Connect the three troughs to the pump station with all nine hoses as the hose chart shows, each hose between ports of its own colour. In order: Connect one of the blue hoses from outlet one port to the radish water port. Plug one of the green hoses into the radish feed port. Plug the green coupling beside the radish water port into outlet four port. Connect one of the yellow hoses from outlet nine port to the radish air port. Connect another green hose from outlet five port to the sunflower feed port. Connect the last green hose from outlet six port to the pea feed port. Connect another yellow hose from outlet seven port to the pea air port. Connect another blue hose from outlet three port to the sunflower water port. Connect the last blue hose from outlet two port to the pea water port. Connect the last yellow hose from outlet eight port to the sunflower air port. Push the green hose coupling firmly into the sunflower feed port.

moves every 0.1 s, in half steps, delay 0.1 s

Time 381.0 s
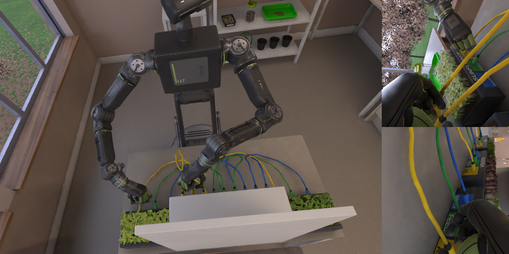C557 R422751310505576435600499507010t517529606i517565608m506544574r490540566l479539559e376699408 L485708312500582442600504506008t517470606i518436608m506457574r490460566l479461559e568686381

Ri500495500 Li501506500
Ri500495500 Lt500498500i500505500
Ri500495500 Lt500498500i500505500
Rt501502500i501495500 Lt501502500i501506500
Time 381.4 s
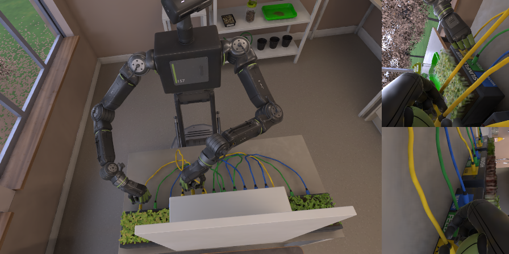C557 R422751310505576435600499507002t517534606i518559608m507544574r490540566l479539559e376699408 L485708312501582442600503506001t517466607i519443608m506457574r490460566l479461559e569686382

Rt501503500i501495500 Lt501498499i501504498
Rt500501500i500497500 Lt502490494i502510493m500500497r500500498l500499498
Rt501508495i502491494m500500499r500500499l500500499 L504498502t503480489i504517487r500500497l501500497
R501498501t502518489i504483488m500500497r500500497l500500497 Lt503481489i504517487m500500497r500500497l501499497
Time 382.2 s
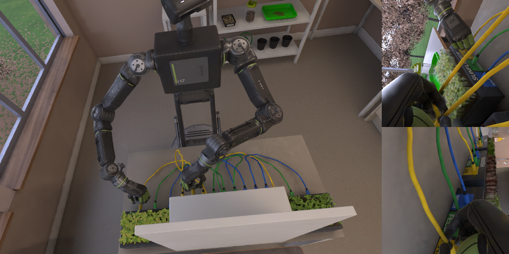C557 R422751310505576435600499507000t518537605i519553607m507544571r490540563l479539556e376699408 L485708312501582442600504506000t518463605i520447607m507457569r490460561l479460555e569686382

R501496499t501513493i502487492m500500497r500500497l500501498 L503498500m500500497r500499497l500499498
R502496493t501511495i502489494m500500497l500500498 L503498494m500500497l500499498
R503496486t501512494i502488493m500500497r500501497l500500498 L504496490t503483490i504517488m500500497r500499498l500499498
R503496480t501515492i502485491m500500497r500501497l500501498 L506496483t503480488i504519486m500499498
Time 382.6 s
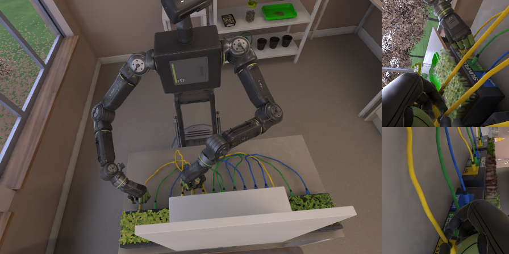C557 R422751310505576435600499507000t518537606i520553608m507544566r490540559l479540553e377699407 L485708312500582442600504506000t518463605i519447607m507456565r490459558l479459552e568686381

R503496475t502517490i503483489 L508498479t503478486i505521484r499499499l500499499
R504494469t502519488i503482487m500501498r500501499l500501499 L509498475t503477485i505522483m500499499
R504496469t502521487i504480486l500501499 L509498472r500499499
R502496470t503523485i505478484r500501499 L508498470t503478486r500499499
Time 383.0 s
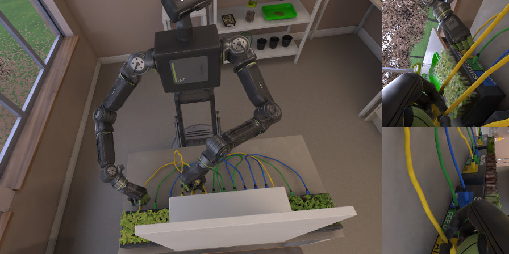C557 R422751307505576435600499507000t518537605i519553607m507544563r490541557l478541551e379700404 L485708310500582443600503506000t518463604i519447607m507455563r490458556l478458551e567685381

R502494476r499501499 L509496472i505522484
R502492476r499501499 L509498472
L509498469
L511498468
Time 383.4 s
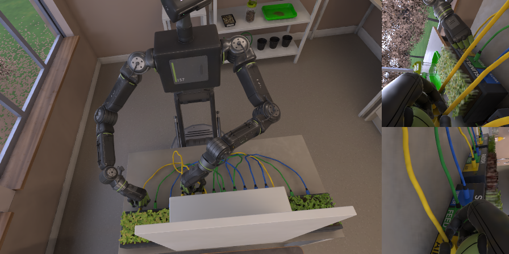C557 R422751306505576436600499507000t519537604i519553606m507545563r490542556l478542551e381700403 L485708308501582443600503506000t518462604i519446607m507455563r490457556l478458551e566684380

L511498465
hold
hold
R503494492t502522487i504479486 L509498486i505521485
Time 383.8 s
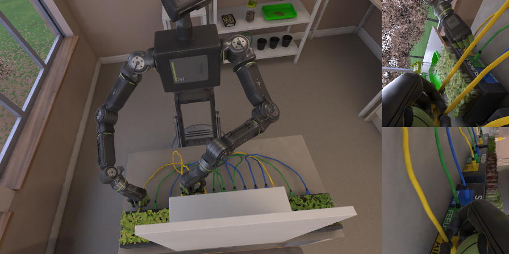C557 R422751306505576436600499507000t519537604i519553606m507545563r490543556l478542551e381700402 L485708308501582443600503506000t518463604i519447606m507455563r490457556l478458551e565684380

R503496506t501516492i503486491m500500503r500499502l500499501 L504496502t502485492i503514490m500500502r500501502l500501501
R502490514t500503499i500501498m500499506r500498506l501498505 L503490511t500498499i500500498m500501506r500502507l501501503
R502478520t499492502i498512501m500499510l500499506 L502478517t500508503i499489501m500503509r500502506l501503506
R502460528t499490502i498513501l501498507 L502460526t500510502i498488501m500501508l501502507
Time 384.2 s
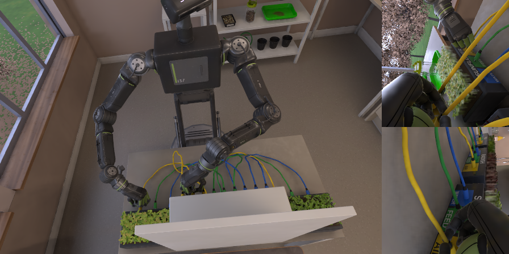C557 R422751307505576435600499507000t518537605i519554607m507544566r490541558l478541553e378700405 L485708308501582442600503506000t518463604i519445607m507456565r490459559l478459552e567685380

R502446537500500500500t499490502i498511501m499500505r500500502 L506446538t499511502i498489501r500500502
R498444535503506500500t500496500i500503500r500500502 L529448545503496500500t499504500i499496500m499499503r500500502l500500502
R498448530508510500500m500500501r500500502 L555454544506490500500r500500502l500500501
R498452521511514500500t500501499i500499500r500500502 L580462543508486500500t500499500i500501500r500500502
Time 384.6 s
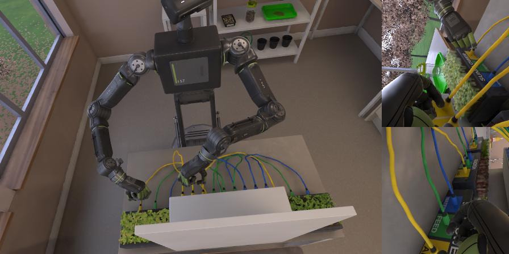C557 R422742313504576436600499505014t517527607i517567608m506544574r490540563l479539559e372695410 L488699315501582442600503507013t517473607i517433608m506457573r490460563l479461559e571682381

R501454518513516499500t500501500r500500502 L592470542508484500500r500500502
R501458518516516499500 L598474542508484500500
R499460520514518500500r500500501e484468501 L598478542510482499500
R498466521513520499500 L599484541510480499500
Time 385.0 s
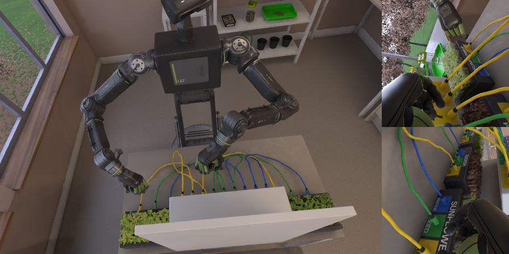C557 R421732318497582444600499494012t517528607i517566608m506544574r490540565l479539560e367688412 L506692324507585447598503519012t517472607i517433608m506457574r490460566l479461559e586679388

R497472523513520496500 L601490539510478502500
R498478524513522496500 L602498538510478504500
R501478524510524496500 L602502535510478504500
R501482524510524496500 L604506534510476504500
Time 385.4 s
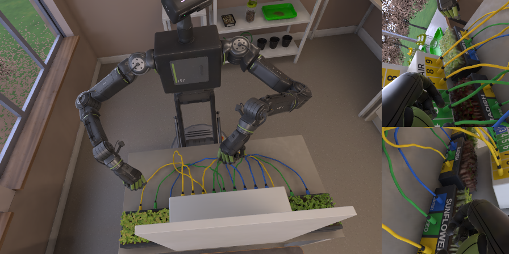C557 R420727323491588453598499478012t517528607i517566608m506544574r490540566l479539560e364683413 L528690333514588455594503534012t517472607i517433608m506457574r490460566l479461559e600677401

R499486525511526495500 L602510532510474504500e556478579
R499490525511526495500 L601514531510474504500
R498492527509526495500 L603516530508474506500
R498494527509528495500 L601518528508472506500
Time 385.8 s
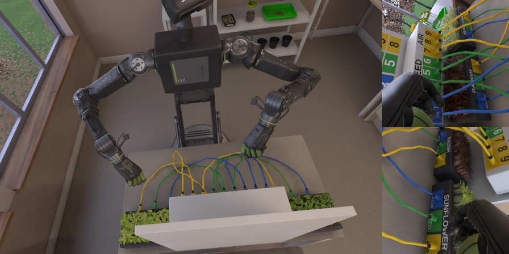C557 R420724328486592462592498460012t517528607i517566608m506544574r490540566l479539560e362680416 L551693340518592464586503551012t517472607i517433608m506457574r490460566l479461559e613673419

R499496528509528495500 L601520528508472506500
R499496528509528495500 L601522528508472506500
R499496528510528493500 L600522527510472507500
R498494530510528493500 L600522527508472509500
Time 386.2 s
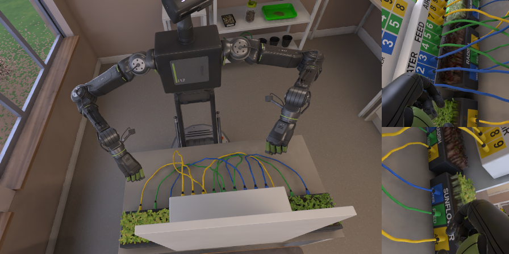C557 R419724334483594472581497442012t517528607i517566608m506544574r490540566l479539560e360677419 L573698346520595474573503568012t517472607i517433608m506457574r490460566l479461559e620665437

R498490530509530495500 L601522528507470507500
R498486532509530495500 L600520532508470506500
R496478534509530495500 L597520535508470506500
R496458537507530493500 L585514538507470504500
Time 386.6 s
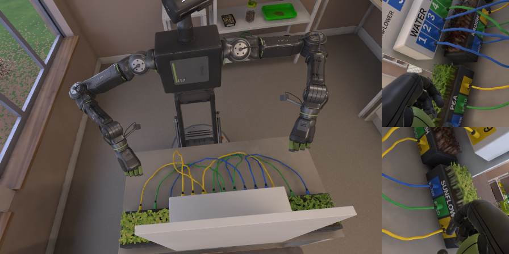C557 R419722341483597483566498425012t517528607i517566608m506544574r490540566l479539560e358675422 L595703353519597485556502583012t517472607i517433608m506457574r490460566l479461559e621654451

R499444540506526494500 L567510539506472506500
R499440537503520497500 L536512535503480503500
R498452530503514500500 L509518530500488500500e495482524
R498482518 L497526520501494499500e498496513
